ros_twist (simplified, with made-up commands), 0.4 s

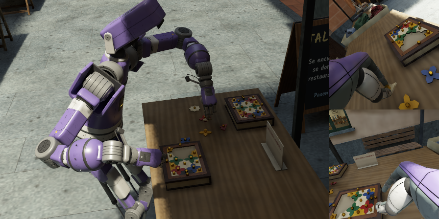R 335 -346 211, -5 71 -71, 100 6 0, 15, tips 15 26 124, 15 68 125, 6 44 74, -10 40 66. L 420 120 114, 0 0 -100, -44 90 0, 1, tips 15 -35 124, 16 -58 126, 6 -44 67, -10 -41 60. Base. Camera 798 -1457 1135, -30 80 -51, 95 30 -9

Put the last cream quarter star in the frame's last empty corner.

right_twist: {linear: {x: 0.000, y: 0.000, z: 0.000}, angular: {x: 0.00, y: 0.00, z: 0.00}}
right_gripper: {position: 0.014}
right_thumb: {thumb_x: 0.000, thumb_y: 0.000, thumb_z: 0.000}
right_index: {index_x: 0.000, index_y: 0.000, index_z: 0.000}
right_middle: {middle_x: 0.000, middle_y: 0.000, middle_z: 0.000}
right_ring: {ring_x: 0.000, ring_y: 0.000, ring_z: 0.000}
left_twist: {linear: {x: -0.025, y: -0.134, z: -0.003}, angular: {x: 0.00, y: -0.01, z: -0.63}}
left_gripper: {position: 0.000}
left_thumb: {thumb_x: 0.000, thumb_y: 0.000, thumb_z: 0.000}
left_index: {index_x: 0.000, index_y: 0.000, index_z: 0.000}
left_middle: {middle_x: 0.000, middle_y: 0.000, middle_z: 0.000}
left_ring: {ring_x: 0.000, ring_y: 0.000, ring_z: 0.000}
cmd_vel: {linear: {x: 0.000, y: 0.000}, angular: {z: 0.000}}
